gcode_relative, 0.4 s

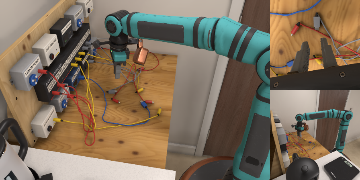R 481 -425 108, 10 1 -100, 6 -100 -1, 23. Camera 555 428 738, -13 -75 -65, -98 18 -1

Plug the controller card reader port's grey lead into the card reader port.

G91 G1 X18.7 Y-4.5 Z-44.4 A0.1 B-1.4 C-6.9 S22.8
